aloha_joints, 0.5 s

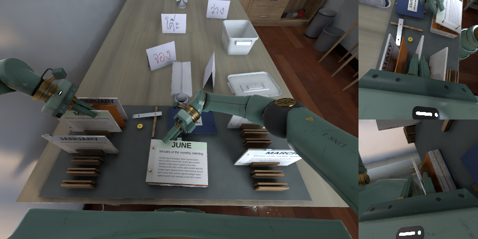R joints 72 5 -109 47 -50 97 117, 383 56 841, -71 65 -28, 24 -16 -96, 26. L joints 77 75 -86 98 -78 74 79, 442 315 927, 2 -64 -77, -100 -2 -1, 5. Torso joints 319. Base. Head 2 56. Camera 144 3 1343, 56 2 -83, 3 -100 0
[1.350, 1.304, -1.494, 1.713, -1.355, 1.290, 1.384, 0.04, 1.261, 0.083, -1.896, 0.818, -0.866, 1.699, 2.043, 0.23, 0.319, 0.000, 0.000, 0.000, 0.032, 0.980]

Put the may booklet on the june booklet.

[1.537, 1.341, -1.381, 1.784, -1.425, 1.572, 1.486, 0.00, 1.355, 0.223, -1.881, 1.170, -0.941, 1.228, 2.186, 0.23, 0.319, 0.000, 0.000, 0.000, 0.033, 0.980]
